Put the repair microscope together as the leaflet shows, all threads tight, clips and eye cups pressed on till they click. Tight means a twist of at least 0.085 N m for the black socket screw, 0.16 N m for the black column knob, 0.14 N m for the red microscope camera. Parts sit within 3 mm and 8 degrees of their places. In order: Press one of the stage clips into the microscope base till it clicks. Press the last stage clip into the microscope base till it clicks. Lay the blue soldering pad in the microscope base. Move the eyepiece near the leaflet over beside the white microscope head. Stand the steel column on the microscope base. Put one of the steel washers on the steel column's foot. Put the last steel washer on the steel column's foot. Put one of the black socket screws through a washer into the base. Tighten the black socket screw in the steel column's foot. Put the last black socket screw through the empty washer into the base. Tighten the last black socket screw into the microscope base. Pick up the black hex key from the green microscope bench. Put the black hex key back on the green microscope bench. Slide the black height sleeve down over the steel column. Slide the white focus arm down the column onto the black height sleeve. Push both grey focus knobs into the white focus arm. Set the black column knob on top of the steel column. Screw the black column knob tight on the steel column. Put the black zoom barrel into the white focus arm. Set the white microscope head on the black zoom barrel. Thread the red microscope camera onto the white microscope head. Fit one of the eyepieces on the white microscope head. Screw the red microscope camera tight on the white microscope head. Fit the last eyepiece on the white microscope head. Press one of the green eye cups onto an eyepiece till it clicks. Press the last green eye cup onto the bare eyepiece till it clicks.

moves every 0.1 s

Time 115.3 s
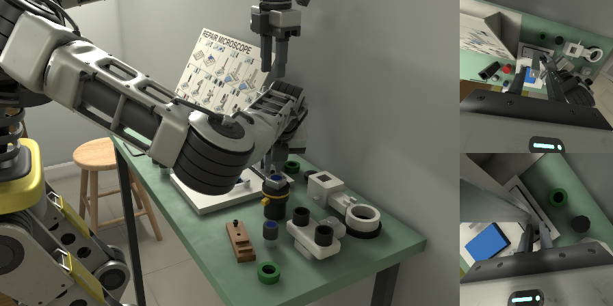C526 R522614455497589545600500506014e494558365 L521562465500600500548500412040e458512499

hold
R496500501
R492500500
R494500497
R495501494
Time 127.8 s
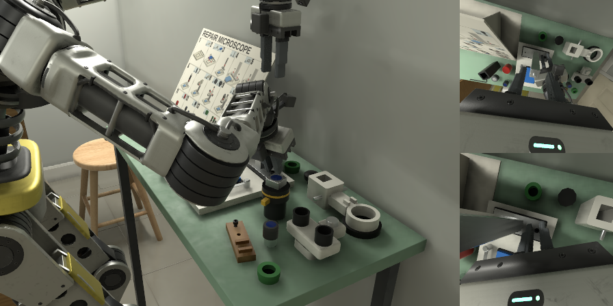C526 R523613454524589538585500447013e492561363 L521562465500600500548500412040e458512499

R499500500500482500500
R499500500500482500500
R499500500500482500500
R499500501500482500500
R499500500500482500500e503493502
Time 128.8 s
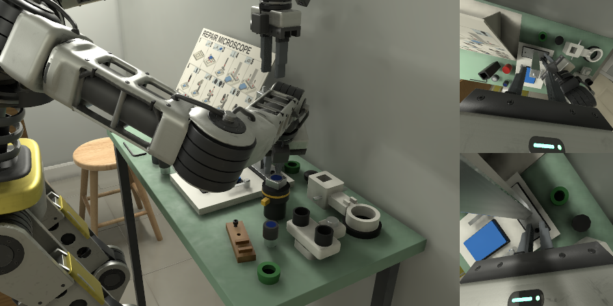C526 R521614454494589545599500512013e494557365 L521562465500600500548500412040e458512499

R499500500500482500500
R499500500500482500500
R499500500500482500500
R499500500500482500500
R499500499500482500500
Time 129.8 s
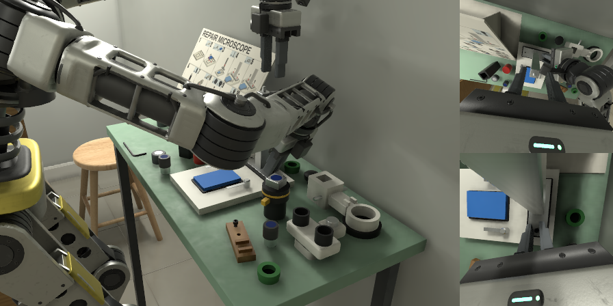C526 R520613454467589530569500573013e498556378 L521562465500600500548500412040e458512499

R499500499500482500500
R500500499500483500500
R500500499500486500500
R499500500500490500500
R500500500500495500500
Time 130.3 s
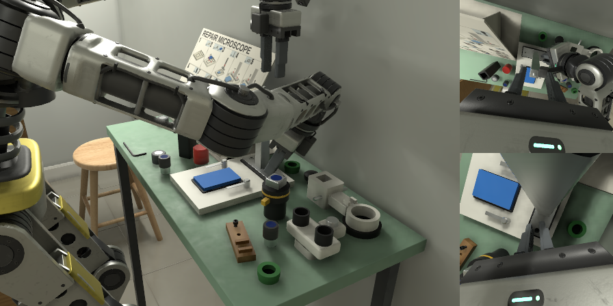C526 R520613453460589521547500588013e499555385 L521562465500600500548500412040e458512499

hold
hold
hold
R500500500500500500487
hold
hold
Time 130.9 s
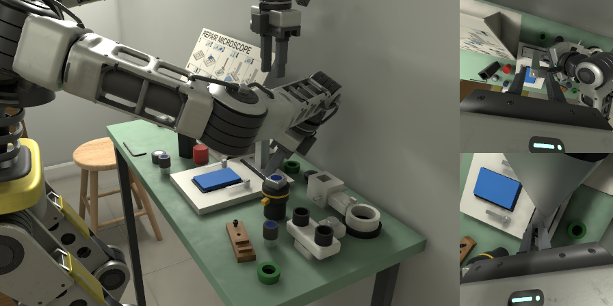C526 R520613453460589520545500590008e499555385 L521562465500600500548500412040e458512499

hold
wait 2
R500500501500503500500
R500500501500508500500e501498492
R500500501500512500500
R501500501500515500500
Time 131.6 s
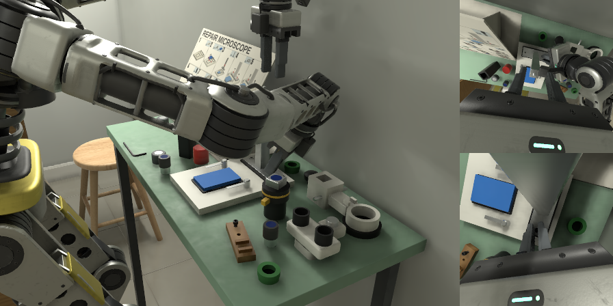C526 R520613454463589525556501583008e499555382 L521562465500600500548500412040e458512499

R501500501500517500500
R501500501500517500500
R501500501500517500500
R501501501500517500500
R501501501500517500500
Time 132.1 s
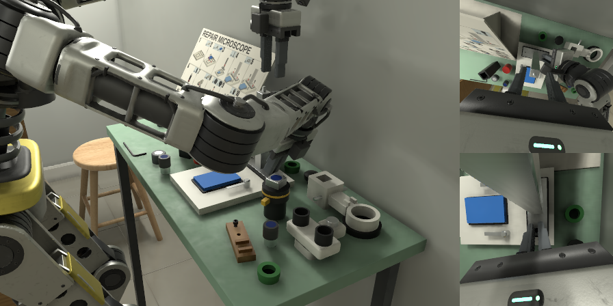C526 R521613454473590535580501560008e498556375 L521562465500600500548500412040e458512499

R501500501500516500500
R501500501500516500500
R501500501500517500500
R501500501501517500500
R501500501501516500500
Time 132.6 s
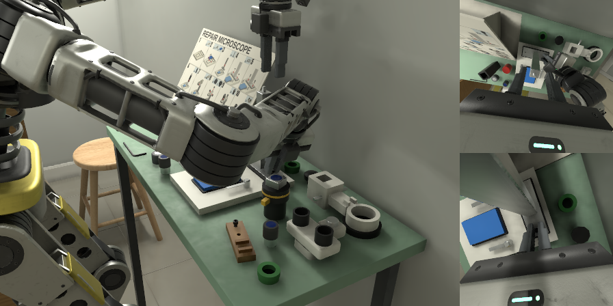C526 R521613454485589542595500532008e496557368 L521562465500600500548500412040e458512499

R501500501500516500500e498497491
R501500501500517500500
R501500500500517500500
R501500500500517500500
R501500500500517500500
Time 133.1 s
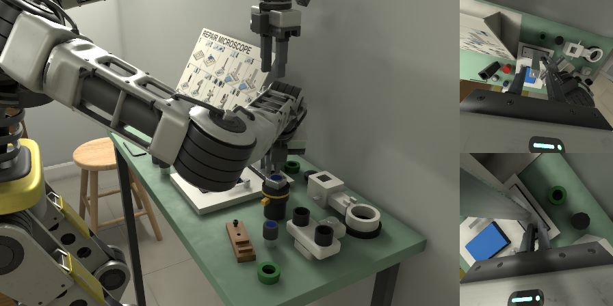C526 R522613454498590545600500504008e494556364 L521562465500600500548500412040e458512499

R501500500500516500500
R501500500500516500500
R501500500500517500500
R501500500500517500500
R501500500500517500500
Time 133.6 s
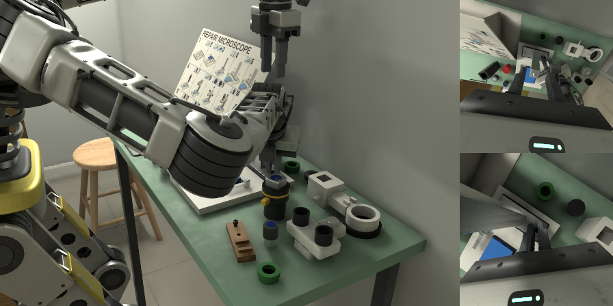C526 R522613454514590542595500469008e493558363 L521562465500600500548500412040e458512499

R501500500500517500500
R501500500500516500500
R501501500501516500500
R501501500501517500500
R501501500500517501500e501503505
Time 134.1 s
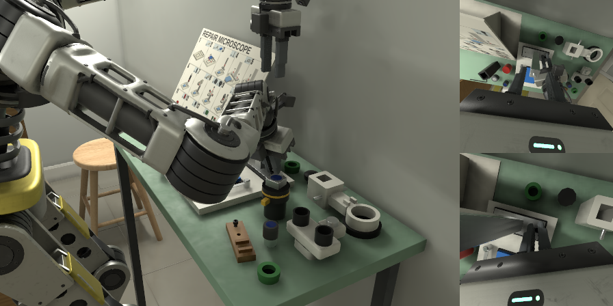C526 R523613454527589536581500441008e492560364 L521562465500600500548500412040e458512499

R501500500500516501500
R500500500500513500500
R500500500500509500500
R500500500500505500500
hold
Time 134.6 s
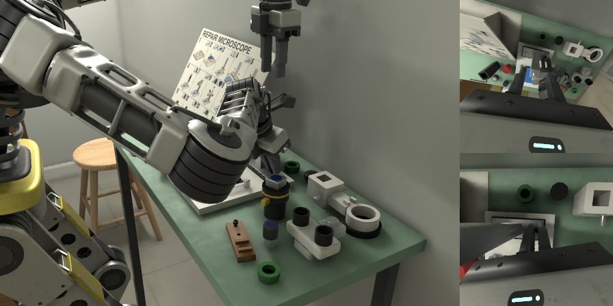C526 R523613454533589531569500427008e492562366 L521562465500600500548500412040e458512499

hold
R500500501500500500515
R500500501500500500505
R500501500
hold
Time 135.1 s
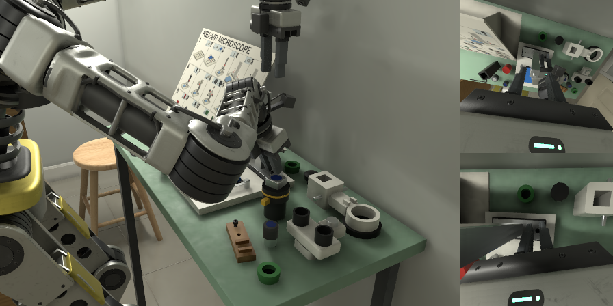C526 R523613454533589531569500427013e492562366 L521562465500600500548500412040e458512499

hold
hold
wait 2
R500500500500496500500
R500500500500491500500
R500500500500487500500
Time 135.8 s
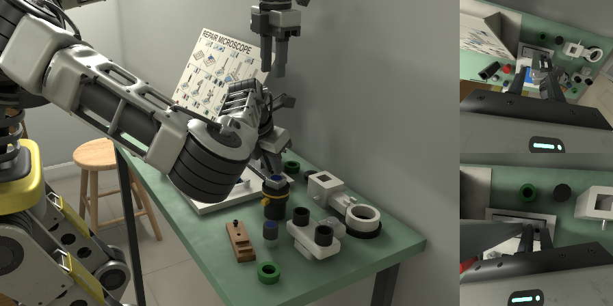C526 R523614454530589533573500432013e492561365 L521562465500600500548500412040e458512499

R499500501500484500500
R499499501500482500500
R499499501500482500500
R499500500500482500500
R498500500500482500500
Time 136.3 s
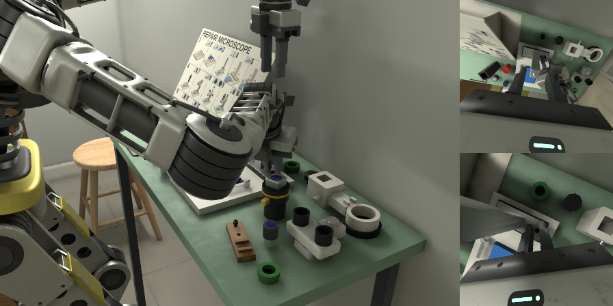C526 R522614454517590541593500462013e493558363 L521562465500600500548500412040e458512499

R499500500500482501500
R499500500500482500500
R499500501500482500500
R499500500500482500500
R499500500500482500500
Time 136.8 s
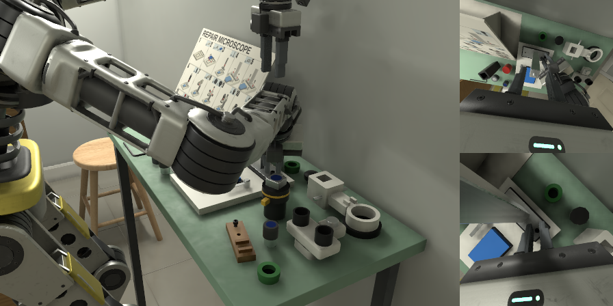C526 R522614454502590544600500495013e494557363 L521562465500600500548500412040e458512499

R499500500500482500500e504495505
R498500500500482500500
R499500500500482500500
R499500500500482500500
R499500500500482500500
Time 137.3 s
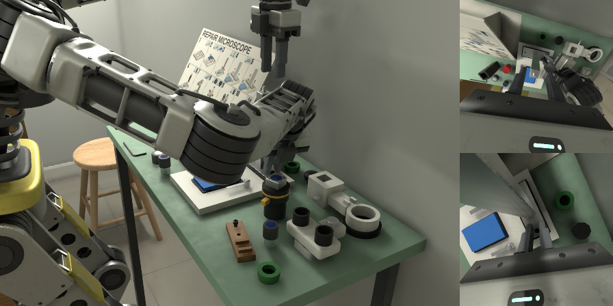C526 R521614454487590543596500529013e496555367 L521562465500600500548500412040e458512499

R499500500500482500500
R499499499500482500500
R499500499500482500500
R499500499500482500500
R499500500500482500500
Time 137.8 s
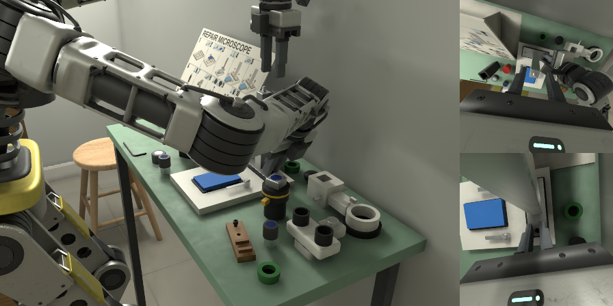C526 R521613454474589537582501557013e497556373 L521562465500600500548500412040e458512499

R499500500500482500500
R499500499500482500500
R500500499500482499500
R500500499500482500500
R499501499500483500500
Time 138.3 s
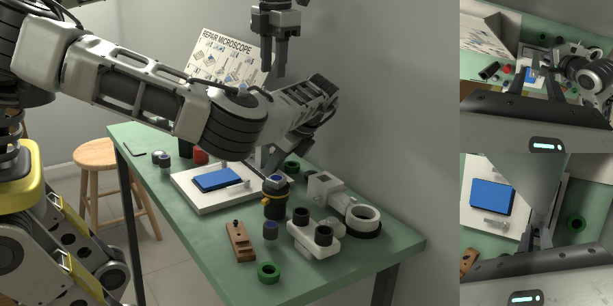C526 R520613454462589525556500583013e499555381 L521562465500600500548500412040e458512499

R499500499500486500500
R500500499500490500500
R500500500500494500500
hold
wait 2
R500500500500500500487
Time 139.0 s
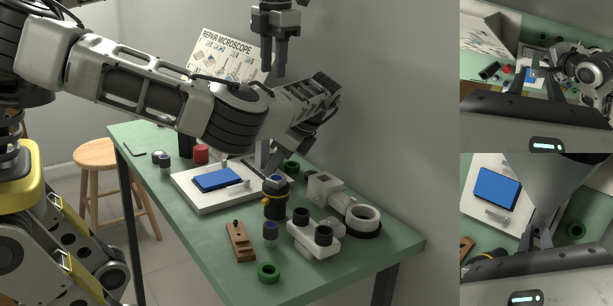C526 R520613454460589520544500590013e500555385 L521562465500600500548500412040e458512499

hold
hold
R500500500
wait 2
R500500500500504500500e501497496
R500500500500508500500
